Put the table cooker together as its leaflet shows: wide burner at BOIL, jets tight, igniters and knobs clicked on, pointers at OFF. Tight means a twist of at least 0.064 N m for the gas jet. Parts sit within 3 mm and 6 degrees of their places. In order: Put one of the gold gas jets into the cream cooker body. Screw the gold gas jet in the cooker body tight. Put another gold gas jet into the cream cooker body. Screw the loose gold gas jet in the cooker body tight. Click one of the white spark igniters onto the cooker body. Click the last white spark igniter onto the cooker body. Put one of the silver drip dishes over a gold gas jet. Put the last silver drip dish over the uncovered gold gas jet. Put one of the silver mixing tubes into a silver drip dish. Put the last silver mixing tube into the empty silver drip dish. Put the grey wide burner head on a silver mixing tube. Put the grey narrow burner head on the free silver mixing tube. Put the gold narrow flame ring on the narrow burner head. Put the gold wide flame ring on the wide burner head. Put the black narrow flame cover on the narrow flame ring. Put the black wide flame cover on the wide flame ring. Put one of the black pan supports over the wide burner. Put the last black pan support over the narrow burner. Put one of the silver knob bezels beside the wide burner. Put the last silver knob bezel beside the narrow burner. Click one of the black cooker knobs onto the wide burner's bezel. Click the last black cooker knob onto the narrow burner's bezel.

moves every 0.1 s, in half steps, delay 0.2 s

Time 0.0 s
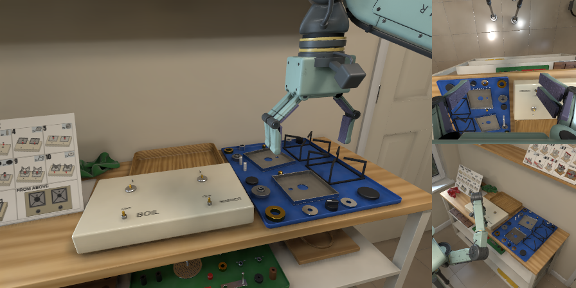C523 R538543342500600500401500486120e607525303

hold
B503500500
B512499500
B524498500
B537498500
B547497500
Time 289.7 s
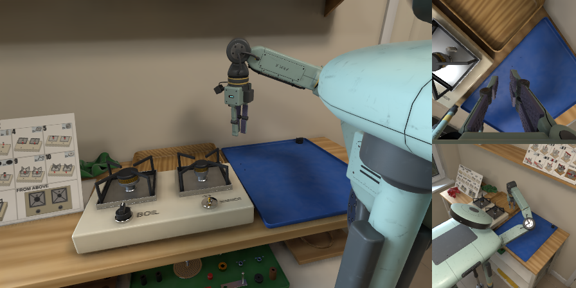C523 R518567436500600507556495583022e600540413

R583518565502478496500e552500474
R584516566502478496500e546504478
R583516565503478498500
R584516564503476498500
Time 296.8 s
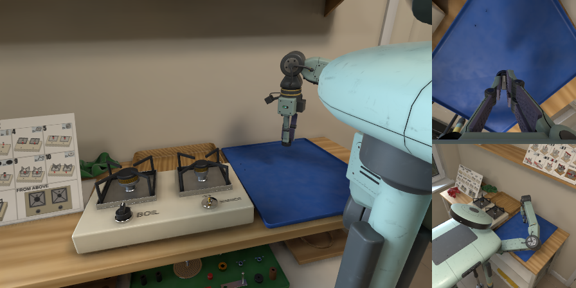C523 R558577437502600506559494580009e634540392

R444494407495528503500e479488512
R443494406495530503500e476498521
R444496407495530503500e470500530
R444496407495530503500e462502536
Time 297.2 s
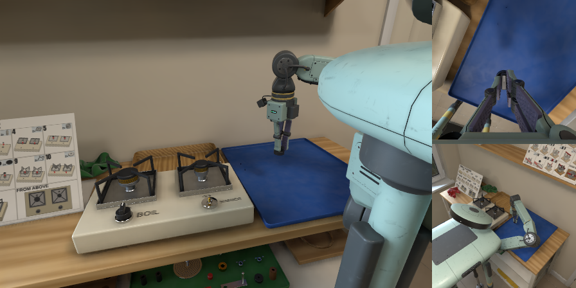C523 R547576418502600505575495566009e630534391

R444496407495528503500e454500539
R443496406497530502500e444498538
R442496411497528502500e435494539
R432496421497526502500e416502550
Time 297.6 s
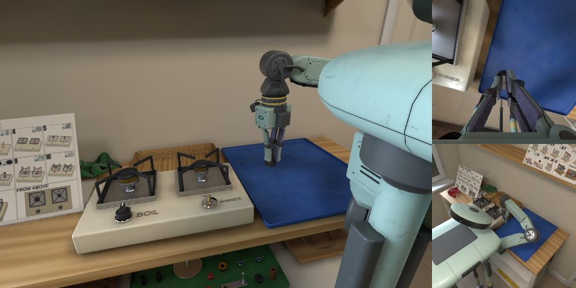C523 R535575398501600502587498548009e623533398

R422496435497522502500e394510560
R409500451497518502500e380510555
R399500465498514501500e372508543
R397500473498512501500e372512532
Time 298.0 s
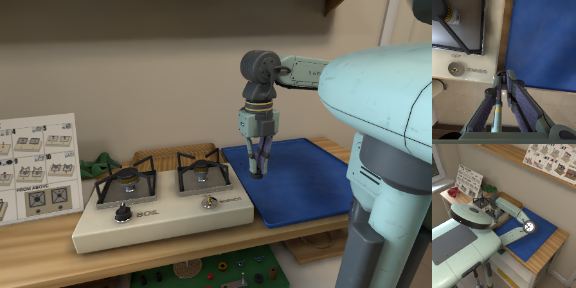C523 R521574382501600501595499531009e605533408

R397502476499510503500e378512520
R413514479499508503500e406504508
R434528485501506502500e435500501
R464534493501504502500
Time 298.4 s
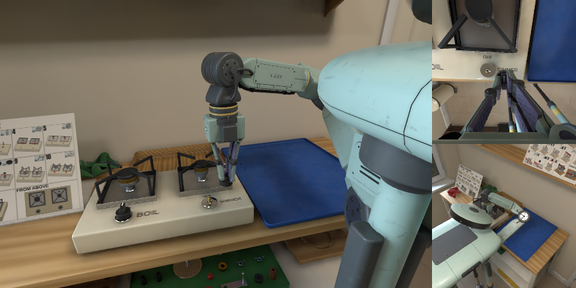C523 R500574375501600500598499522009e578535415

R487532499
R498518501
hold
hold
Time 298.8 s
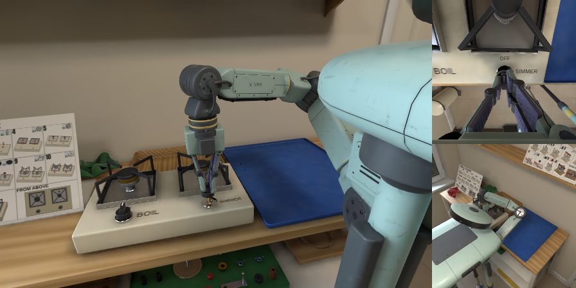C523 R491580373501600500598499519009e569535415

hold
R503504501501500497500
R506506501
R504508499501500497500
R503510501501500497500
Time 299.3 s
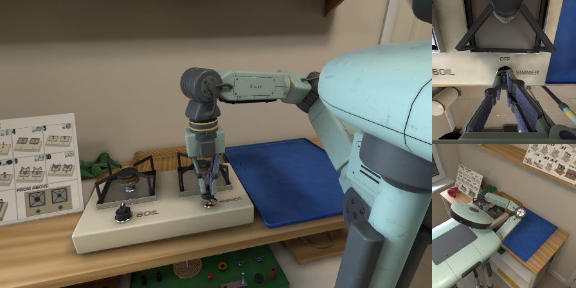C523 R491581373501600500598499519009e569535415

R500510500
R500506500
R500504500
hold
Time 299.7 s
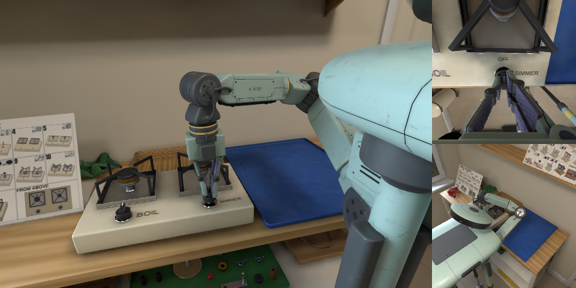C523 R492583373503600500598497519009e569536415

hold
hold
R500502500
R499506498
R500508500
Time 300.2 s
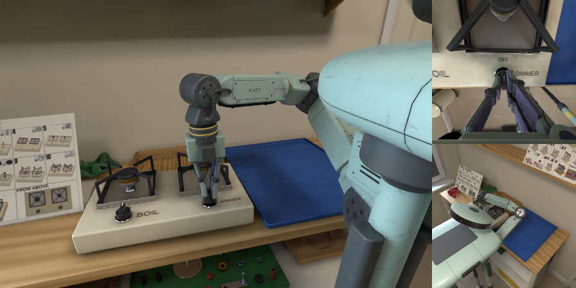C523 R492584373503600501598497519009e569536415

R500508500
R500508500
R500508500
R500508500
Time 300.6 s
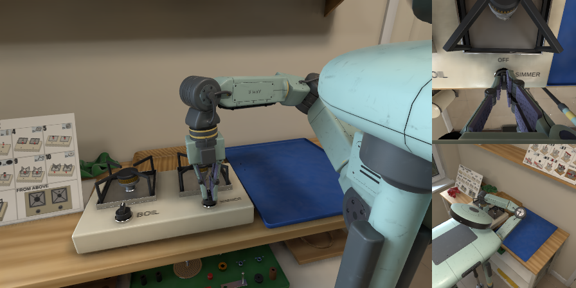C523 R492585373503600501598497519009e569536416

R502510499
hold
hold
R502508499
R502506499
R502504499
R502502499
R502498499
R502496499
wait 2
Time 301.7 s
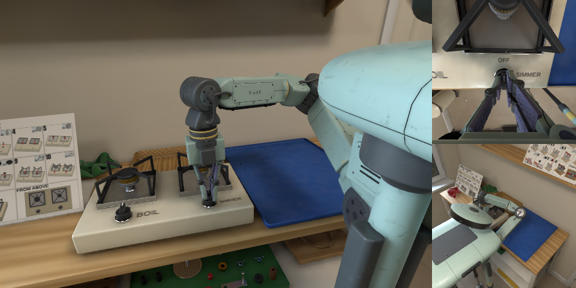C523 R492586373502600500598498519009e569536416

R502498499
R502500499500500500515
hold
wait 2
R498498501500500500506
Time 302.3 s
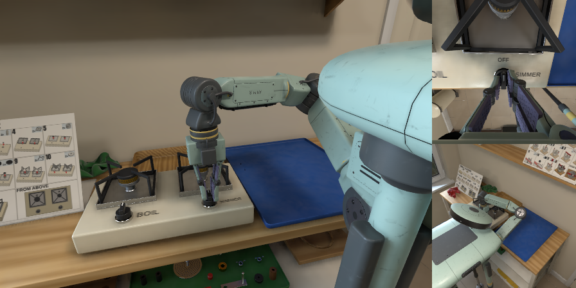C523 R492586373502600500598498519017e569536416

R500488500
R500474500500500500540
R499454498500500500540
R494436499500500500540e492480488
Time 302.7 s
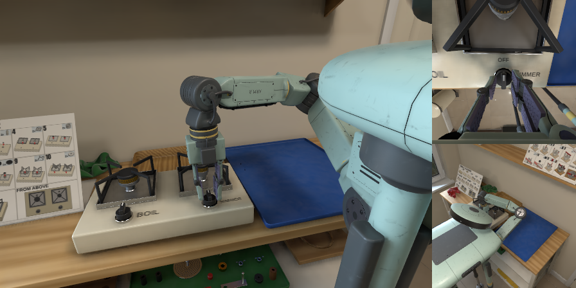C523 R492585373502600500598498519030e569536415

R488426496500500500540e479486490
R482420495e462498494
R481418494498500501500e462490490
R478416493499500503500e469474480
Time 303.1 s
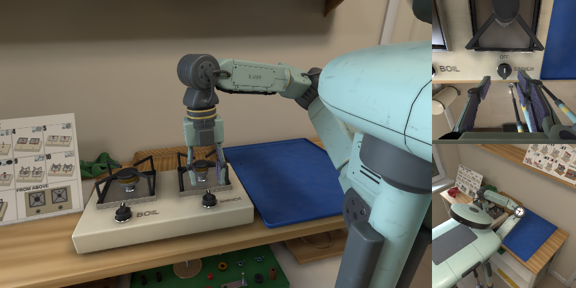C523 R491572373502600500598498519057e567532413

R481420494e475466474
R484432494e479470476
R488448496
R492464498
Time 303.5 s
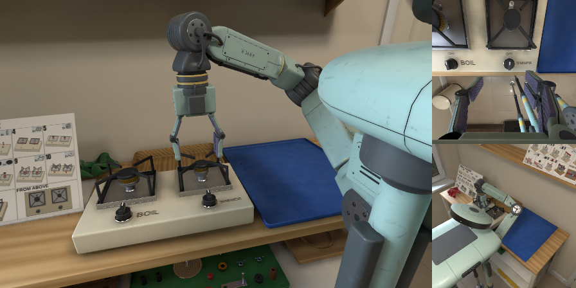C523 R486555371500600500598500519080e560528410

R494482499
R497496499499500503500
hold
R501500502500500500500
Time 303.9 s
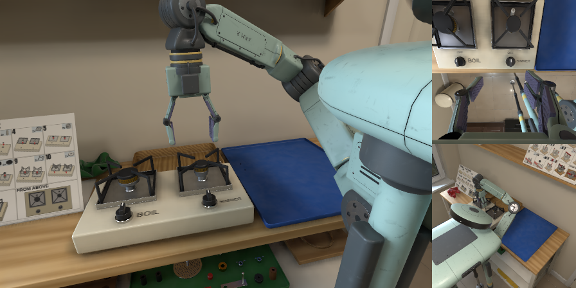C523 R485547371501600500598499519080e558524406

hold
hold
hold
hold
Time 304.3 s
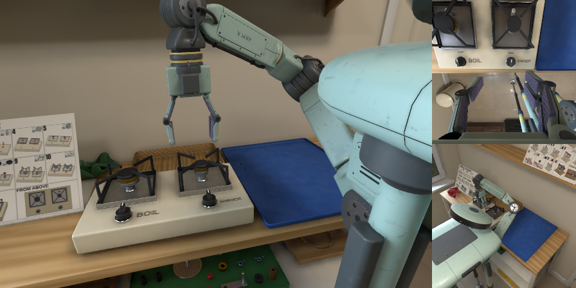C523 R485547371500600500598500519080e558524407

hold
hold
hold
hold
